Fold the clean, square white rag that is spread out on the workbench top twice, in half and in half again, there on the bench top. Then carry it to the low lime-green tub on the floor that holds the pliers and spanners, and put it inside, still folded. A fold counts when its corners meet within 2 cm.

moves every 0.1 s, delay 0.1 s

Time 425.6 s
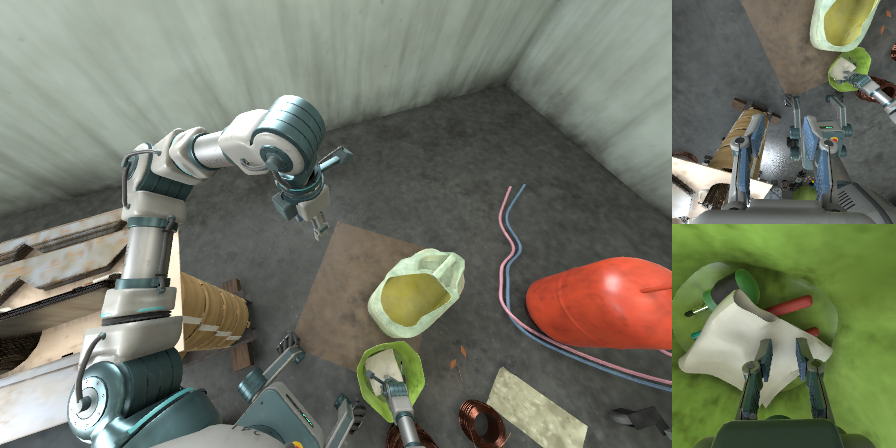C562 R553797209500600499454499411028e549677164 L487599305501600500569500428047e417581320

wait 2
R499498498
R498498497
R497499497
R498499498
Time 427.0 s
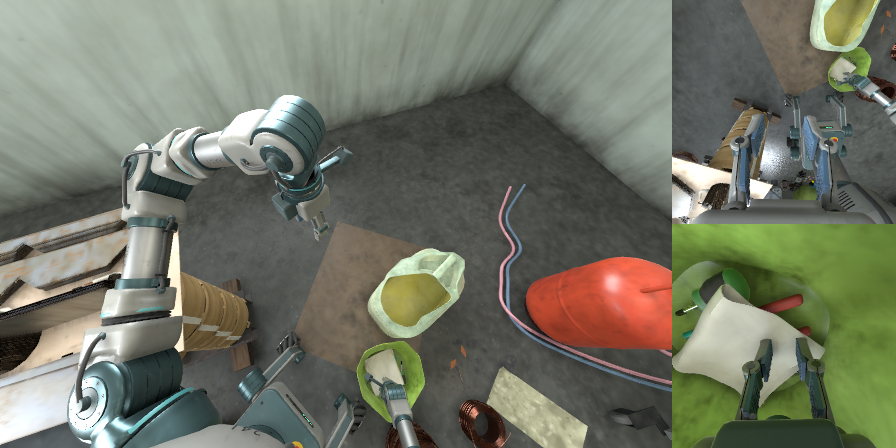C562 R551797207500600499454499411028e549677162 L487599305501600500569500427047e417581320

hold
R499499499
R498499498
R497498497
R497498496
R499497498
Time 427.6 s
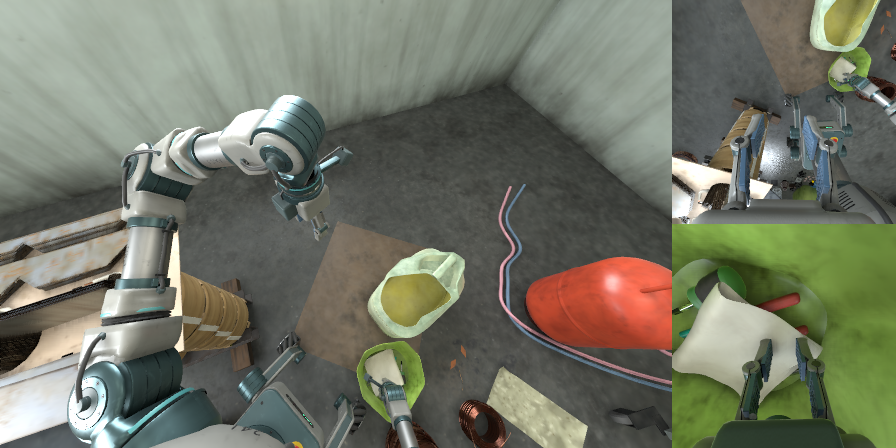C562 R551797207500600499454499411028e549677161 L487599305501600500569500427047e417581320

R500495500
R500491501
R500487500
R500483500
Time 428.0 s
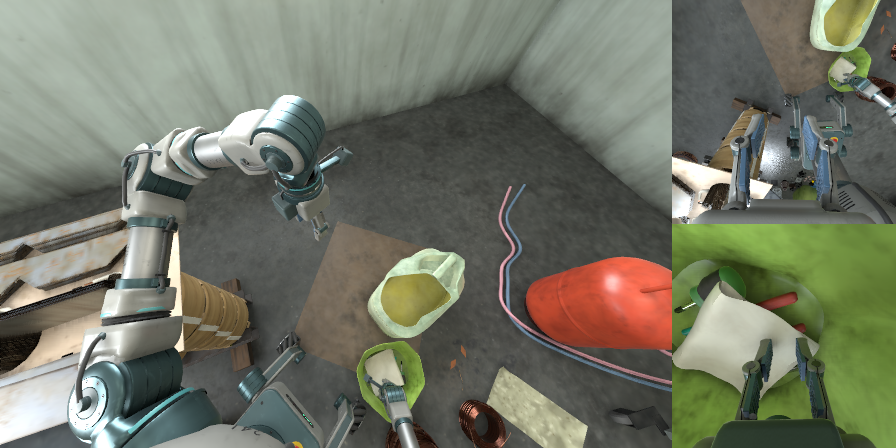C562 R550795206500600499454499411028e550676159 L487599305501600500569500428047e417581320

R500480500
R499475500
R500469500
R500463500500499500500
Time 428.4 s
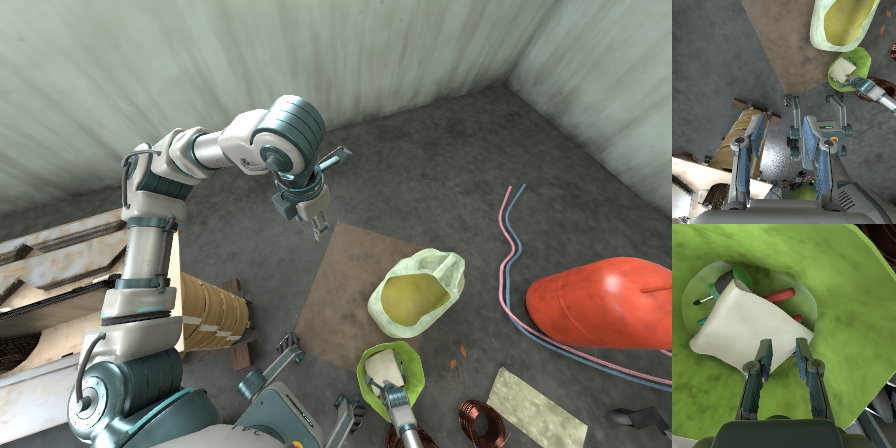C562 R550785206500600499454499411028e555673153 L487599305501600500569500427047e417581320

R499459500501498500500
R500455499
R502452498500498501500
R507452494500496501500
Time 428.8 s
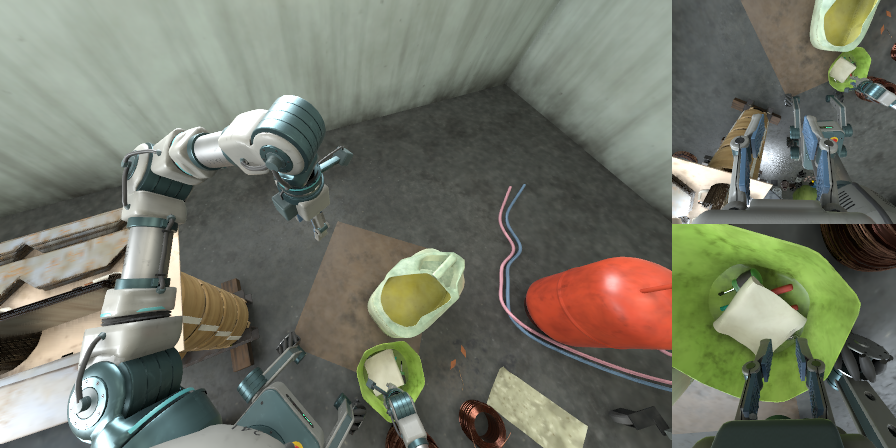C562 R550767206501600500456501410028e563666144 L487599305501600500569500428047e417581320

R512453489500494500500
R518458485500490500500
R523462482499487500500
R526465480499486501500
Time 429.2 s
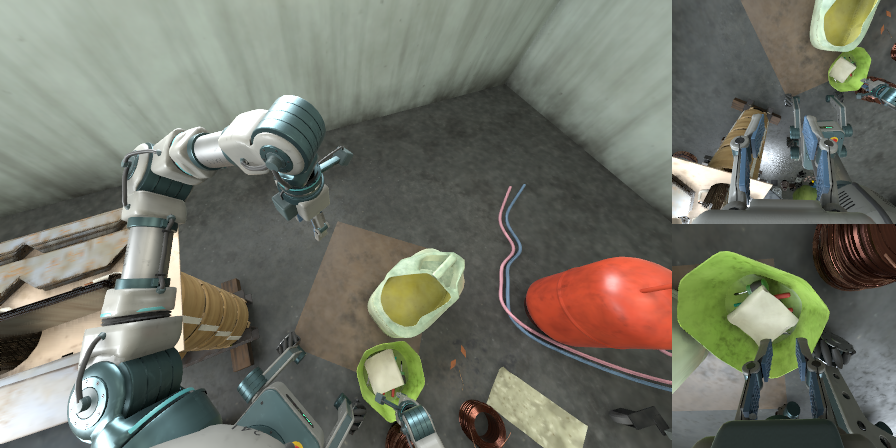C562 R557748201501600501468501405028e572654135 L487599305501600500569500428047e417581320

R528467480500486501500
R530467481500486500500
R530466483499487500500
R528469484499488500500
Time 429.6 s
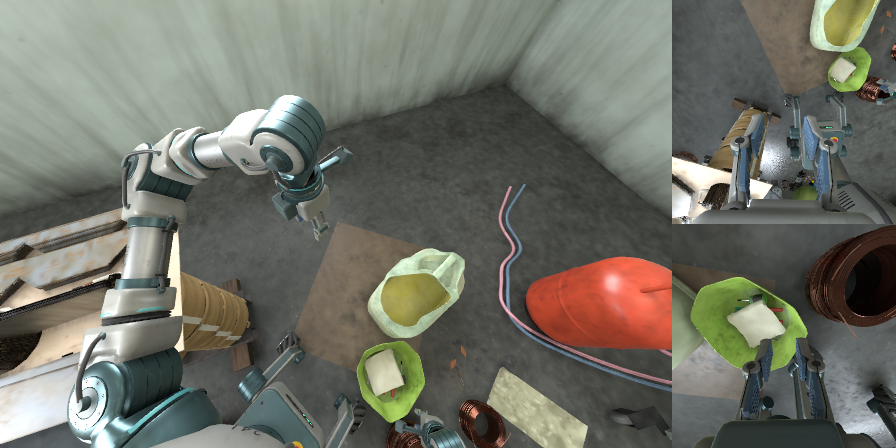C562 R569733193501600500488501401028e579639126 L487599305501600500569500427047e417581320

R524474484500489500500
R519479487500491500500
R513483490500494500500
R507490495500497500500
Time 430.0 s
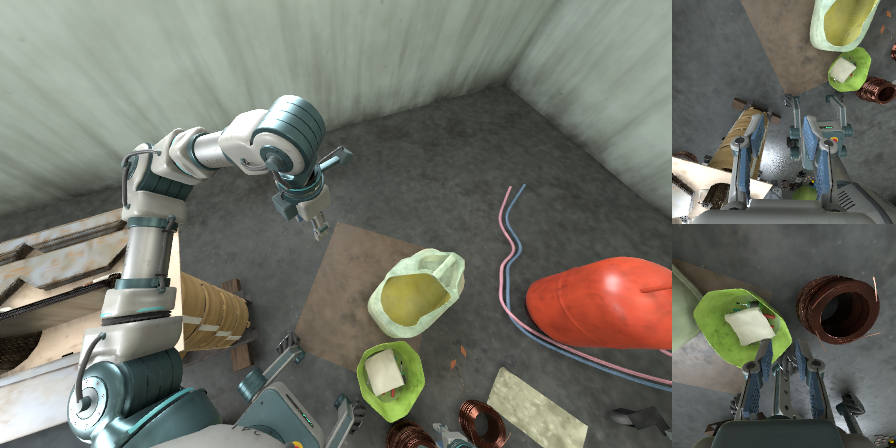C562 R579723187501600500503500400028e581626119 L487599305501600500569500427047e417581320

R502496498
hold
hold
hold
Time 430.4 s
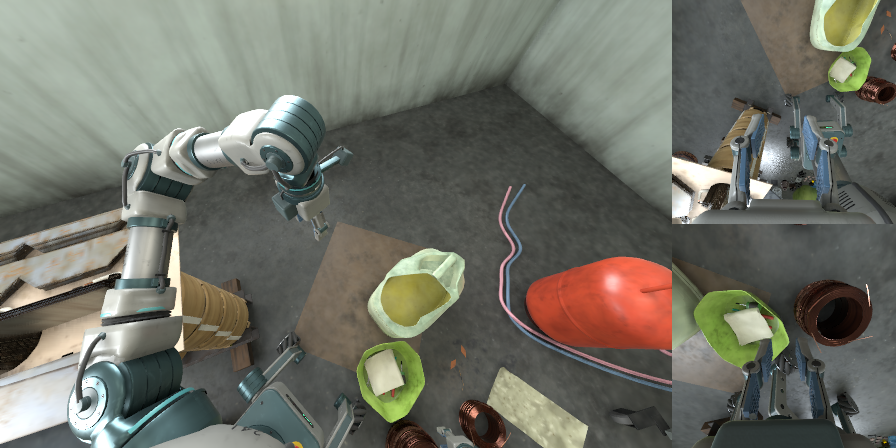C562 R580721186500600501505500400028e581624117 L487599305501600500569500428047e417581320

hold
hold
hold
R499498500
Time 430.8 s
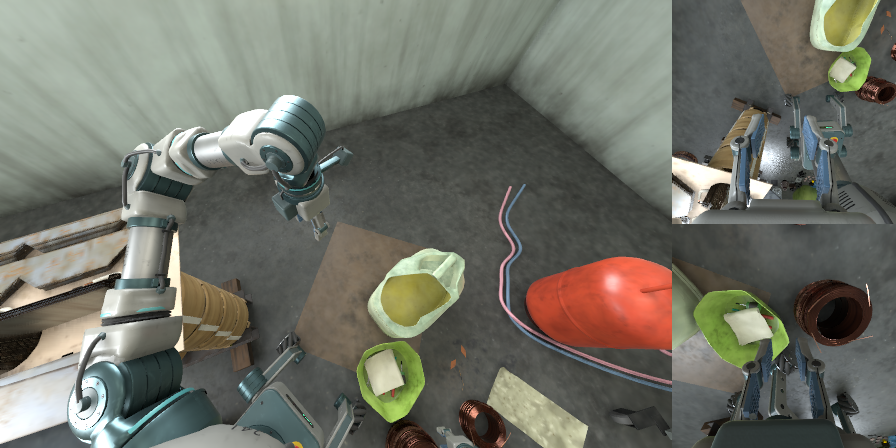C562 R580721186500600500505500400028e581624118 L487599305501600500569500427047e417581320

hold
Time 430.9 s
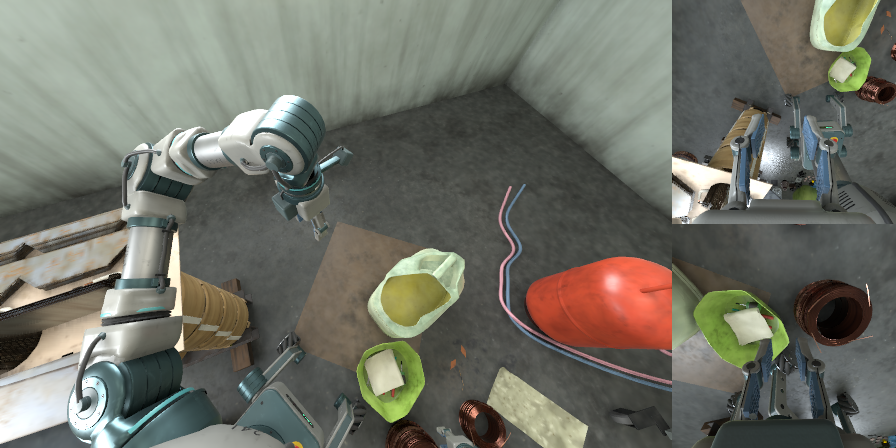C562 R580721186500600500505500400028e581624118 L487599305501600500569500427047e417581320

hold
hold
hold
hold
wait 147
done
